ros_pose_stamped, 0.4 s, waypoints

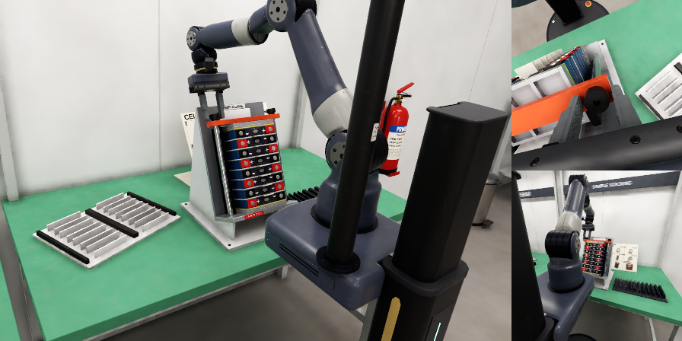R 514 101 352, -41 1 -91, 11 99 -4, 38. Base. Camera -502 746 704, 71 -58 -40, -60 -80 8
pose: {position: {x: 0.5143, y: 0.1008, z: 0.3522}, orientation: {x: -0.056, y: -0.976, z: 0.006, w: 0.209}}
gripper: {position: 0.0384}
base: {forward: 0.0000, left: 0.0000, turn_left: 0.000}

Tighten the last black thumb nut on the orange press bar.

pose: {position: {x: 0.5141, y: 0.1004, z: 0.3527}, orientation: {x: -0.057, y: -0.976, z: 0.007, w: 0.209}}
gripper: {position: 0.0023}
base: {forward: 0.0001, left: 0.0000, turn_left: 0.000}
